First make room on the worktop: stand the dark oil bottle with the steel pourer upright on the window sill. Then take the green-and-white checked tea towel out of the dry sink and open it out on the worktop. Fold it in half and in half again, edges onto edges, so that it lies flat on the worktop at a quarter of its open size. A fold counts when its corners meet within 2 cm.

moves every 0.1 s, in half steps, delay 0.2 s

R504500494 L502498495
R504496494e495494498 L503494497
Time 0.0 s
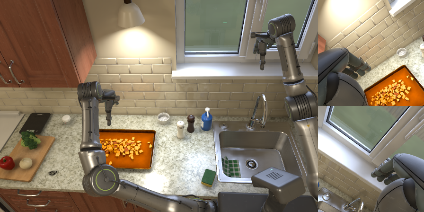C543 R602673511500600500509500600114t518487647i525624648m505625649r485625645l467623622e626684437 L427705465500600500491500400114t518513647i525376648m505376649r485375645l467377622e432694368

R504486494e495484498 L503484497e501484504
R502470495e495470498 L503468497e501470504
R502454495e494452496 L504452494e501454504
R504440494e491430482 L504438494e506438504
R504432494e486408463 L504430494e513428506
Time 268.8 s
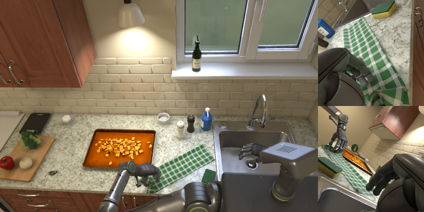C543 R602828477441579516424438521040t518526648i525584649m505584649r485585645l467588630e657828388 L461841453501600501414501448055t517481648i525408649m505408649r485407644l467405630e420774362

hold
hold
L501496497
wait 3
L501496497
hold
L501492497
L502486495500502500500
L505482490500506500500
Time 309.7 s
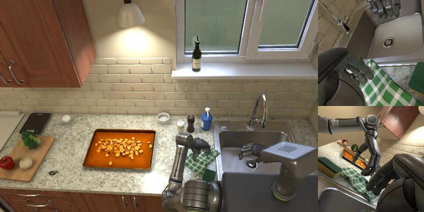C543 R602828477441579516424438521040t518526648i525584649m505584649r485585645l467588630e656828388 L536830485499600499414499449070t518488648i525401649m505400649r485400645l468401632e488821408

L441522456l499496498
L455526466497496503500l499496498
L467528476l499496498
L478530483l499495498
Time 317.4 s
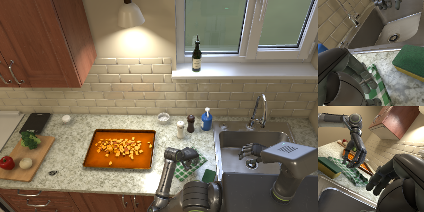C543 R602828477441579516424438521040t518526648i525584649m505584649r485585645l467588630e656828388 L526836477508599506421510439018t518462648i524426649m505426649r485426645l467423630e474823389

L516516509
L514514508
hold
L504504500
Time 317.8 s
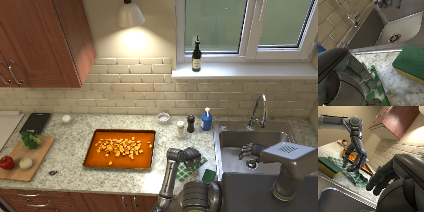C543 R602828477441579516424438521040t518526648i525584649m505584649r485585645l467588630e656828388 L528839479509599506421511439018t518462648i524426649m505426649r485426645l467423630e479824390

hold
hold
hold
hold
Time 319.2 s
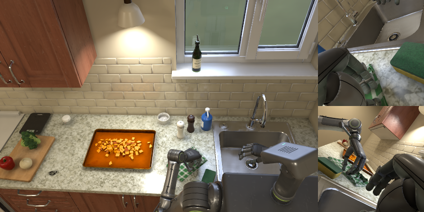C543 R602828476441579516424438521040t518526648i525584649m505584649r485585645l467588630e656828388 L529842479508599506421511439017t518461648i524426649m505426649r485426645l467423630e480825389

hold
Lt500501501
Lt500504501i501498500m500498500r500498500l500498500
L503500501498500501500t500508500i501494500m500494500r500494500l500494500
L505500502499500503500t500513500i500491500m500491500r500491500l500491500
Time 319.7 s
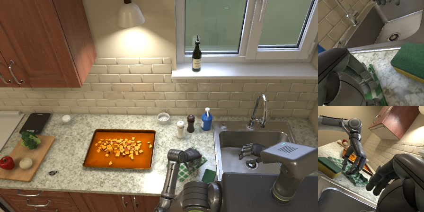C543 R602828477441579516424438521040t518526648i525584649m505584649r485585645l467588630e657828388 L529842479509599507421511439018t518462648i525426649m505426649r485426645l467423630e480825389

L508500503497500503500t500517500i500490500m500490500r500490500l500490500
L508500503t500520500i500489500m500490500r500489500l500490500
L508502503497498503500t501521499i500489500m500489500r500489500l500490500
L508502503t501521498i500489500m500489500r500489500l501492500
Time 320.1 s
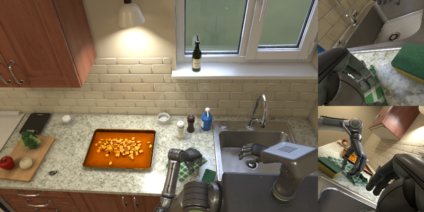C543 R602828477441579516424438521040t518526648i525584649m505584649r485585645l467588630e656828388 L529842480507600505421509439041t518474648i525416649m505416649r485415645l467412630e482825391

L508502503499500503500t501521498i500489500m500489500r500489500l501492500
L507500502499500503500t501519498i500489500m500488500r500490500l500490500
L505500502t500517499i500489500m500488500r500490500l499488499
L508500503499500503500t500513499i500489500m500489500r500489500l499489497
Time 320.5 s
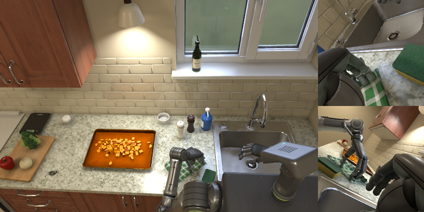C543 R602828477441579516424438521040t518526648i525584649m505584649r485585645l467588630e656828388 L531842480506600504421507439079t518498646i525401649m505401649r485400645l468400630e484826392

L508500503t500511499i500489500m500490500r500489500l500491496
L508500503t500507499i500493500
L507500502t500503500
L505500502t500498501
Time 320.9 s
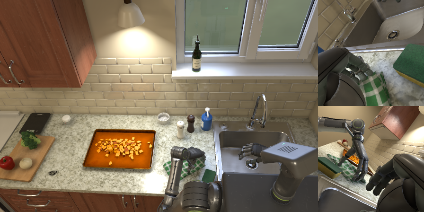C543 R602828477441579516424438521040t518526648i525584649m505584649r485585645l467588630e656828388 L532842481504600503421506439109t518514645i525387650m505387650r485387645l468389628e486826394

L507502502498500501500t500491503r500501500l499497499
L506504504t500484504i500502501m500501500r500504500l499500500
L508502503t500481504i500504501m500502500r500505500
L508502503
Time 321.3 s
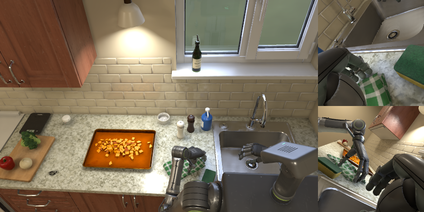C543 R602828477441579516424438521040t518526648i525584649m505584649r485585645l467588630e656828388 L532842482504600503421505439110t518513646i525385650m505386650r485386645l468388628e488826395

L508502503502500499500
L508502503t500491501
L508502503i500501500
L508502503m500501500
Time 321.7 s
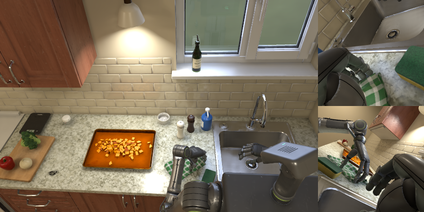C543 R602828477441579516424438521040t518526648i525584649m505584649r485585645l467588630e657828388 L533842483503600502421503438096t518502649i525389650m505387650r485390645l467389628e489826396

L508502503r500501500
L508502503t500497500l500501500
L508502503t500499500i500499499
L508502503t501500500i500498499
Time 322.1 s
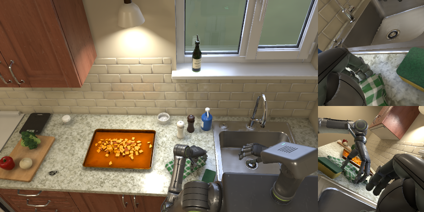C543 R602828477441579516424438521040t518526648i525584649m505584649r485585645l467588630e657828388 L534842483503600502421503439092t518499649i525390650m505388650r485390645l467389628e491826397

L508502503r500501500l500500501
L508502503t500499500
L508502503500500500500t500499500
Lt500499500r500501500
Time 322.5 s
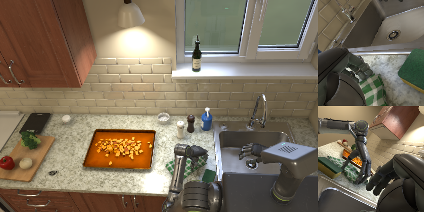C543 R602828477441579516424438521040t518526648i525584649m505584649r485585645l467588630e657828388 L535842484503600502421504438096t518502648i525388650m505388650r485391645l467390628e492826398

L504500500
Li500499500
hold
hold
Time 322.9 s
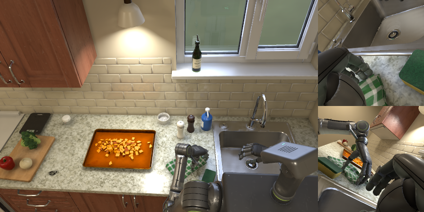C543 R602828477441579516424438521040t518526648i525584649m505584649r485585645l467588630e656828388 L536842485502600501421503438098t518504648i525387649m505388650r485392645l467390628e493826398

L501486497m500499500
L502472499
L500450500
L494438500t500501500i500498500m500498500r500493500l500494498
L473434502501502497500
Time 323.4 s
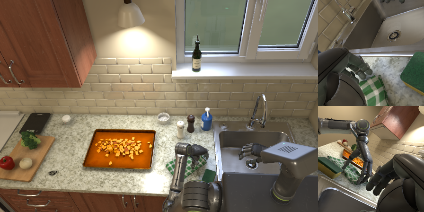C543 R602828477441579516424438521040t518526648i525584649m505584649r485585645l467588630e656828388 L536839485503600502421503438097t518502648i525387649m505387650r485392645l467390629e492826400

L448442505501506497500
L424456508503508497500
L409470509503510497500
L405480510501508497500
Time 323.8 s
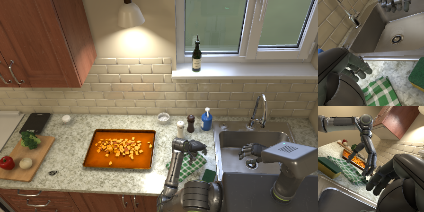C543 R602828477441579516424438521040t518526648i525584649m505584649r485585645l467588630e656828388 L530829486504600503420505441100t518503648i525385649m505386650r485385645l467384626e480820405

L411482508501508497500
L430486507501506497500
L450488504
L473492502
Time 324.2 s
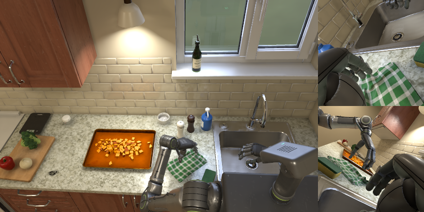C543 R602828477441579516424438521040t518526648i525584649m505584649r485585645l467588630e656828387 L515826488505600504417507445100t518503648i525385649m505386650r485385645l467384626e461811404

L489494500500502500500
hold
hold
hold
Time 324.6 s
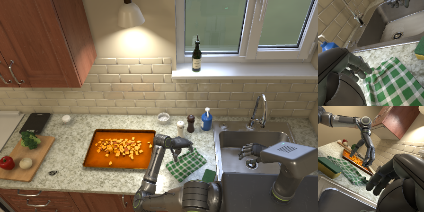C543 R602828477441579516424438521040t518526648i525584649m505584649r485585645l467588630e657828387 L511826489506600504416507446100t518503648i525385649m505386650r485385645l467384626e457808404

L504502499t500497500i500503500m500503500r500502500
L504504499499498498500t500493500i500506500m500506500r500506500l500503501
L506510500t500491500i500509500m500509500r500509500l500505502
L509512501497498497500t500490500i500510500m500510500r500510500l500506503
L511518502497498497500t500490500i500510500m500511500r500510500l500507503
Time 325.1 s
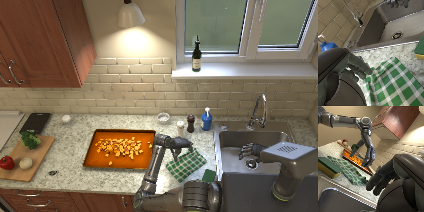C543 R602828477441579516424438521040t518526648i525584649m505584649r485585645l467588630e656828388 L511826489507600503417507445090t518498648i525390649m505390649r485389645l467386627e458809404

L512520504495498498500t500490500i500510500m500511500r500511500l500509502
L512524504495496498500t500490500i500510500m500511500r500511500l500510501
L515524505494496496500t500491500i500511500m500511500r500511500l500510500
L513524506t500491500i500511500m500506500r500505500l500510499
